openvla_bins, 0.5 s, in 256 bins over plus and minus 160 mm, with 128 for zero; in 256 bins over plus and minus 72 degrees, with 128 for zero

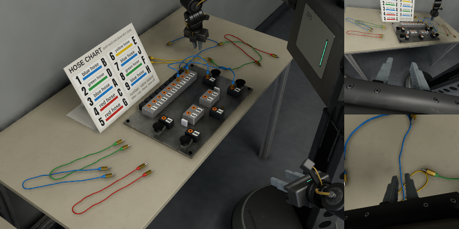R 127 -338 2133, 13 53 84, 89 31 -33, 16. L 298 173 1165, -44 -13 89, 86 -33 38, 40. Base. Camera 1232, 1 -74 -67

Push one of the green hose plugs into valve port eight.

127 128 131 129 131 131 37 128 128 128 128 128 128 94 128 128 128
